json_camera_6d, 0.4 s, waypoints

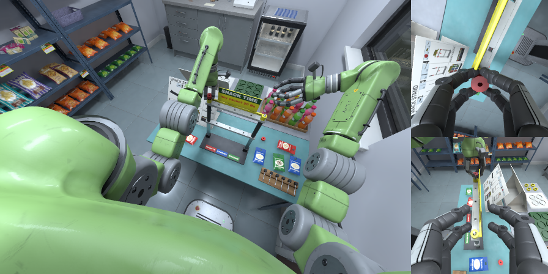R 297 -176 566, -74 0 67, 41 -78 46, 30, tips 19 -23 146, 18 23 147, -18 23 147, -18 -23 147. L 20 -213 709, 0 51 86, -5 86 -51, 0, tips 19 7 145, 18 -8 146, -18 -9 146, -18 11 146. Base. Camera 917, 0 -51 -86
{"right": {"position": [0.297, -0.176, 0.566], "rotation": [-0.525, -0.620, -0.583, 0.414, -0.785, 0.461], "gripper": 0.030, "thumb": [0.019, -0.023, 0.146], "index": [0.018, 0.023, 0.147], "middle": [-0.018, 0.023, 0.147], "ring": [-0.018, -0.023, 0.147]}, "left": {"position": [0.020, -0.213, 0.709], "rotation": [0.999, 0.038, -0.026, -0.046, 0.857, -0.514], "gripper": 0.000, "thumb": [0.019, 0.007, 0.145], "index": [0.018, -0.008, 0.146], "middle": [-0.018, -0.009, 0.146], "ring": [-0.018, 0.011, 0.146]}, "base": [0.000, 0.000, 0.000]}

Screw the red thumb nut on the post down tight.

{"right": {"position": [0.297, -0.176, 0.566], "rotation": [-0.524, -0.620, -0.584, 0.414, -0.785, 0.461], "gripper": 0.030, "thumb": [0.019, -0.023, 0.146], "index": [0.018, 0.023, 0.146], "middle": [-0.018, 0.023, 0.147], "ring": [-0.018, -0.023, 0.146]}, "left": {"position": [0.020, -0.214, 0.708], "rotation": [0.999, 0.038, -0.026, -0.046, 0.857, -0.514], "gripper": 0.015, "thumb": [0.018, 0.016, 0.147], "index": [0.018, -0.016, 0.147], "middle": [-0.018, -0.014, 0.147], "ring": [-0.018, 0.014, 0.147]}, "base": [0.000, 0.000, 0.000]}
